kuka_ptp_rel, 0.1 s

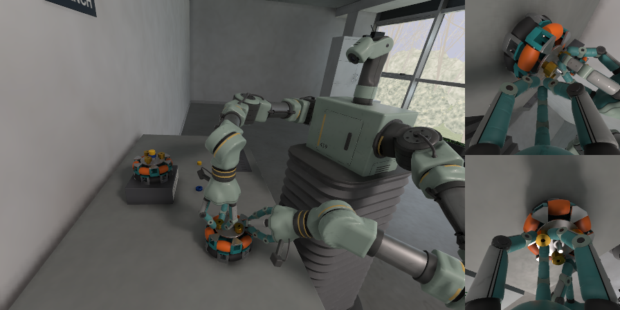R joints 97 -6 -101 56 -110 101 39, 563 79 88, 0 -1 -100, -99 16 -1, 18, tips 0 -18 146, 19 7 146, -9 9 145. L joints 54 58 -62 122 -111 44 38, 486 114 93, 38 -76 -52, 89 14 44, 6, tips 0 10 147, 12 -7 148, -9 -5 147. Torso joints 339. Base. Camera 756 522 513, -40 -82 -41, -91 41 7

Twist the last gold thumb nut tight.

R: GRIP(2.9)
R: SET_thumb({thumb_x -1.0, thumb_y -16.4, thumb_z 9.0})
R: SET_index({index_x 23.7, index_y 6.6, index_z 15.5})
R: SET_middle({middle_x -11.7, middle_y 14.9, middle_z 11.7})
L: GRIP(22.6)
L: SET_index({index_x -2.9, index_y 1.6, index_z 0.0})
